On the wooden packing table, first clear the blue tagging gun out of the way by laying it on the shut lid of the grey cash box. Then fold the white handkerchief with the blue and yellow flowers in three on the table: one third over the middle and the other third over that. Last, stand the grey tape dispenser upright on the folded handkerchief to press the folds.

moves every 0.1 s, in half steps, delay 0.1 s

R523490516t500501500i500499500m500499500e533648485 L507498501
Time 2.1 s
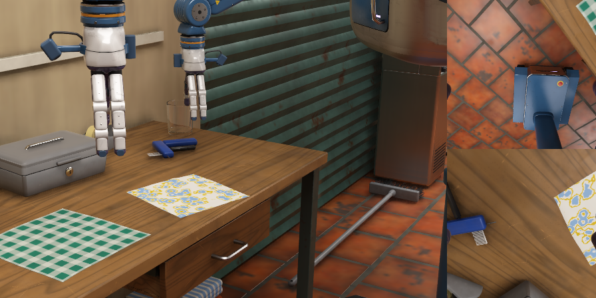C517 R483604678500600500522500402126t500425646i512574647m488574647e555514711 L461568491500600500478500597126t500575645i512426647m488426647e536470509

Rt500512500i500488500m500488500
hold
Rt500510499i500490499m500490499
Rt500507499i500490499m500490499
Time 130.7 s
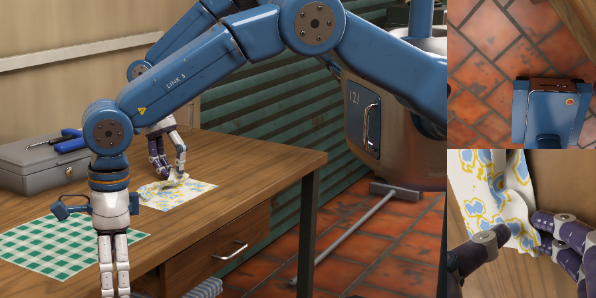C517 R473634650532590472432543559018t500482645i512517646m488517646e521530675 L461625491500600500478500597126t500575645i512426647m488426647e536528509

R518480496509488511500
R517484499509488511500
R512490501508494508500
R508494503
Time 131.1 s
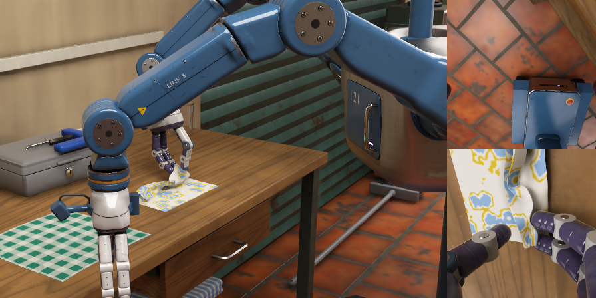C517 R475632648527594480424533555018t500482645i512517646m488517646e525525675 L461625491500600500478500597126t500575645i512426647m488426647e536528509

hold
hold
hold
R509498505505500507500t500504500i500496500m500495500
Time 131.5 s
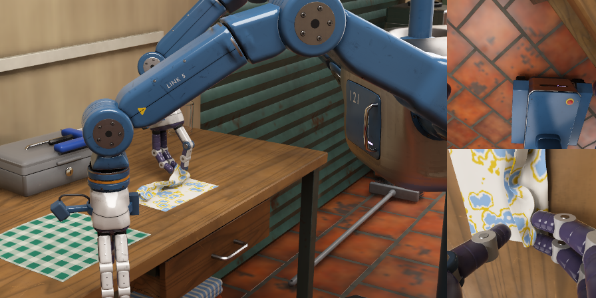C517 R475631648526595481423532556018t500482645i512517646m488517646e526524675 L461625491500600500478500597126t500575645i512426647m488426647e536528509

R511500506511500515500
R513500505514500518500t500504500i500496500m500495500
R513500505514500518500t500504500i500496500m500495500
R511500506511500515500t500504500i500496500m500495500
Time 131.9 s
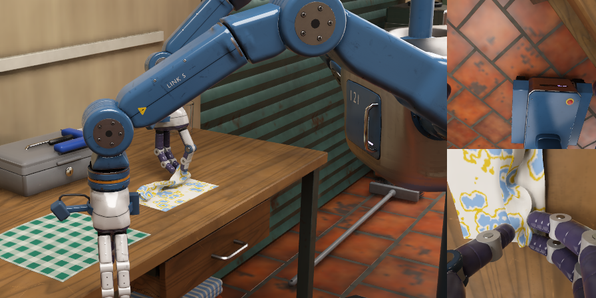C517 R476632648516598489421520557010t500486645i512513646m488512647e529522677 L461625491500600500478500597126t500575645i512426647m488426647e536528509

R510500507509502511500t500504500i500496500m500495500
R510500507505502507500t500504500i500496500m500495500
R509498505t500504500i500496500m500495500
Rt500504500i500496500m500495500
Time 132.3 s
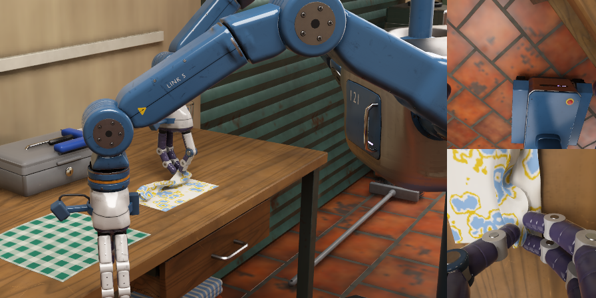C517 R476633649509599494420511559000t500491645i512509646m488506647e531521678 L461625491500600500478500597126t500575645i512426647m488426647e536528509

Rt500504500i500496500m500495499
Rt500504500i500496500m500495499
Rt500505500i500495500
Rt500505500i500495500m500496499
